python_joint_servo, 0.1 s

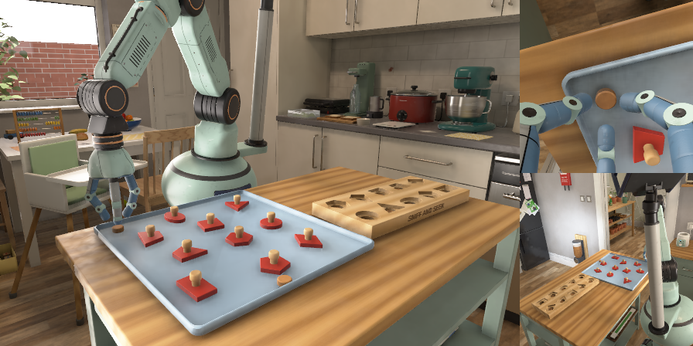R joints 60 30 105 10 41 -115, 233 -423 924, 0 0 -100, 67 74 0, 32, tips 0 -24 146, 21 12 147, -20 12 146. Torso joints 280. Base. Camera 1022 -637 1224, -76 59 -26, 61 79 0
arm.servo_j([1.041, 0.530, 1.837, 0.178, 0.716, -2.002])
arm.gripper.move(0.032)
arm.move_thumb(0.000, -0.024, 0.146)
arm.move_index(0.021, 0.012, 0.147)
arm.move_middle(-0.020, 0.012, 0.146)
torso.move(0.280)
base.move(0.000, 0.000, 0.000)

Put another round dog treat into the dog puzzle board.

arm.servo_j([1.040, 0.540, 1.838, 0.180, 0.706, -2.005])
